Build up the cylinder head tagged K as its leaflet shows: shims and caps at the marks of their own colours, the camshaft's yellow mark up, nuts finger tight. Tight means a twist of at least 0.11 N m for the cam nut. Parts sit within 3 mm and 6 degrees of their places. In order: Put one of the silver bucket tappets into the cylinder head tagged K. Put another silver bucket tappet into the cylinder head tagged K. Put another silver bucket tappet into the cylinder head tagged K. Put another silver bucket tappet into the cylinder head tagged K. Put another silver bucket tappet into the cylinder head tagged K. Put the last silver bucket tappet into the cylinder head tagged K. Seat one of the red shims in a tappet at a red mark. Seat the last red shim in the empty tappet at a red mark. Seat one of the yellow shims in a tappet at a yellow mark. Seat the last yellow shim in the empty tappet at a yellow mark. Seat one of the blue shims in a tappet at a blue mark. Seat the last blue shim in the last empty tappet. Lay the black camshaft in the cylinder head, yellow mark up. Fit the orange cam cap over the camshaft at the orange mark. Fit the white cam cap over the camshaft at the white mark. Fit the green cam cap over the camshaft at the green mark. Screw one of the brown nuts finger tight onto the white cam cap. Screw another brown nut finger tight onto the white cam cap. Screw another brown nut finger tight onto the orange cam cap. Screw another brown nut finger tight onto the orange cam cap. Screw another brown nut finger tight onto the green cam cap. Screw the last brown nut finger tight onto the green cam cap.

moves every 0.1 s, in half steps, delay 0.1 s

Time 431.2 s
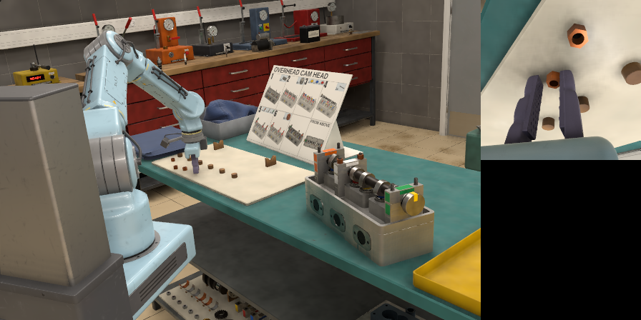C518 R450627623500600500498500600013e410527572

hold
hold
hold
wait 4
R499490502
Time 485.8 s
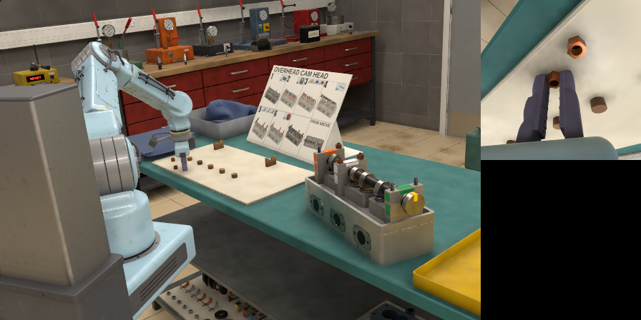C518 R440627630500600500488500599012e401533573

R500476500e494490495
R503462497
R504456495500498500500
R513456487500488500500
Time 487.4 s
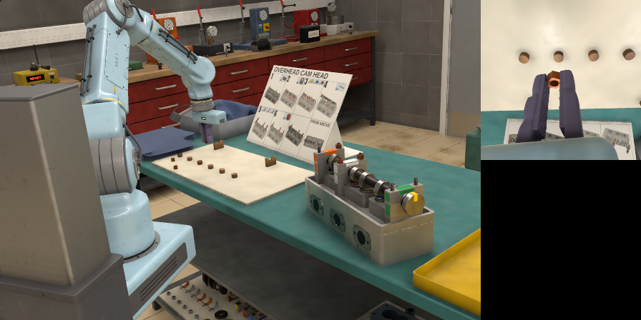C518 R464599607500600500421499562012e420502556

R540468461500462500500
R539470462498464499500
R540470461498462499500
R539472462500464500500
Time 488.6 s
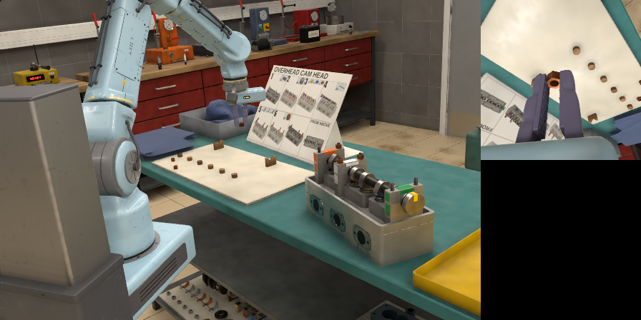C518 R491583582500600500402500481012e442487535

R547488459500464500500e525492479
R548490457500462500500
R548492457500462500500
R550494458500464500500
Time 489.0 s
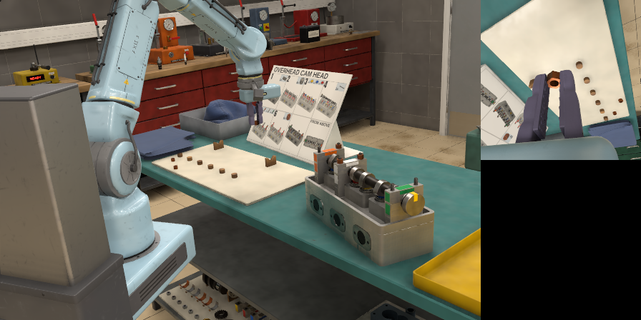C518 R501581573500600500411500454012e448485530

R549496460500464500500
R550498458500464500500
R553500458500462500500
R551502457500462500500
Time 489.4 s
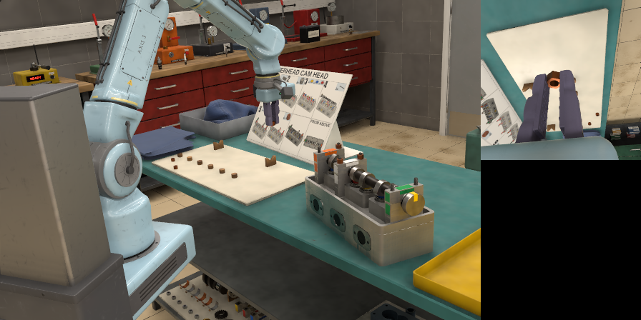C518 R512580564500600500427500432012e456485525

R551502457500462500500
R551500457501464498500
R551502457501462498500
R550502455500462500500
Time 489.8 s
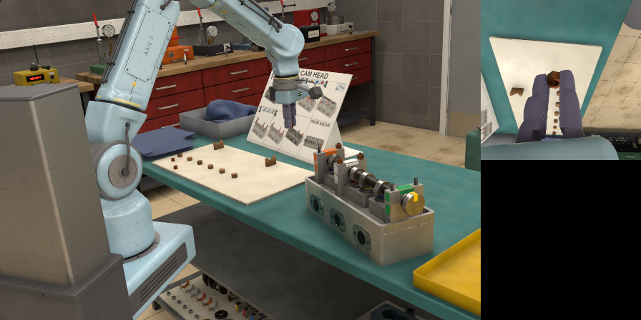C518 R523581554500600500449500414012e463486520

R548504457500464500500
R543510458500466500500
R536516457500470500500
R529518459500474500500
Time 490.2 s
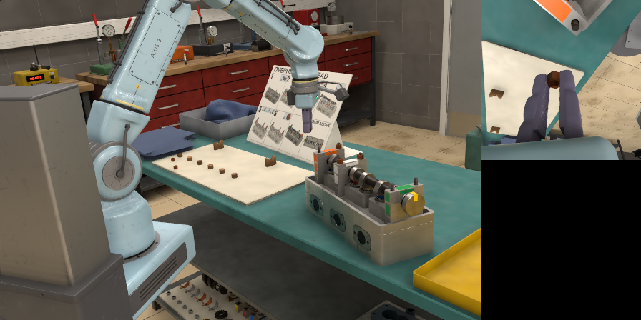C518 R533583545500600500473500404012e470488516

R522520461500478500500
R514520470500484500500
R508516478500490500500
R503508490500494500500e507502488
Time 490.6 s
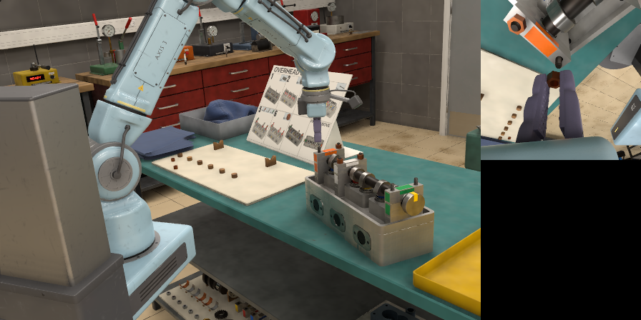C518 R536587538500600500485500401012e474489513

Re505500491
hold
hold
hold
hold
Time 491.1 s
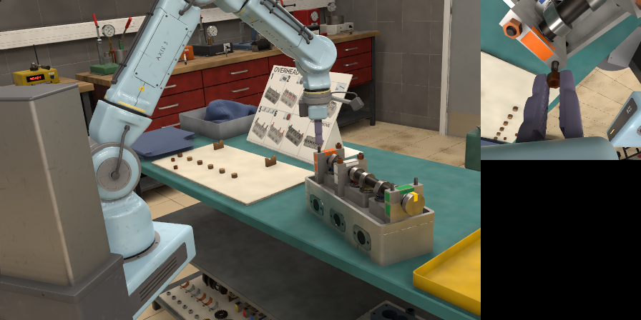C518 R536587538500600500487500401012e475489511

R500502500
R499506502
R499508502498500499500e505502494
R499508502e506502489
R498506499e506502492
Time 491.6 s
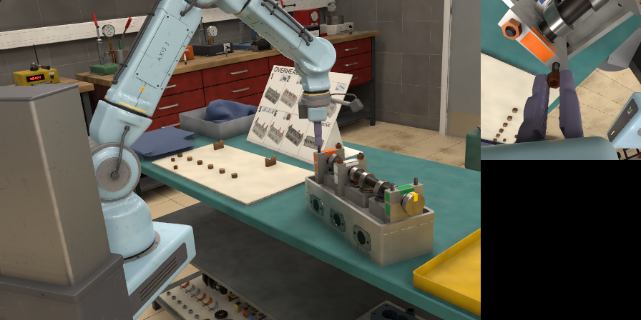C518 R536588538500600499487499401012e476490510

R500506500
R500506500
R500506500
R500506500
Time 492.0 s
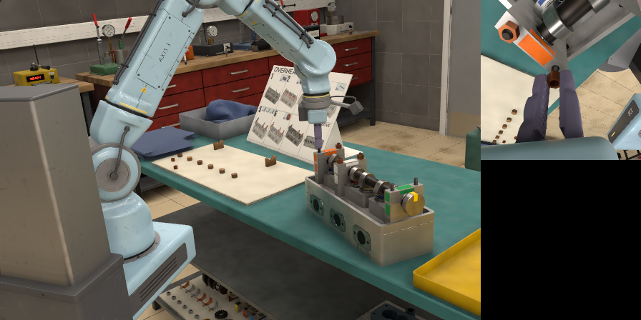C518 R536590538500600499487500401012e477490510

R500506500
R500506500
R500504500
R500504500
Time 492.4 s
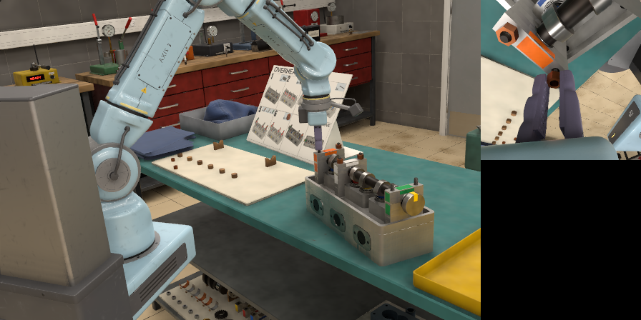C518 R536591538500600499487500401012e477490510

hold
R498502499
R498504499
hold
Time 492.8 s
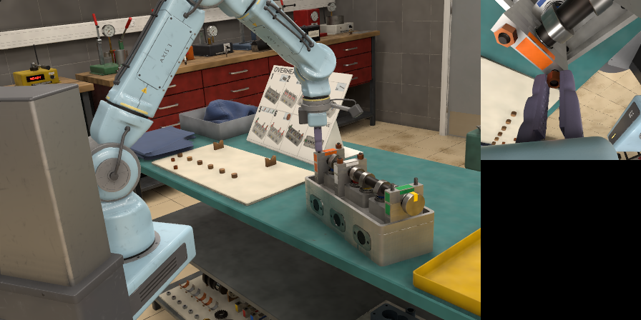C518 R536591538501600500487500401012e477490511

hold
hold
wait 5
R498500499500508500500
R498500499500516500500
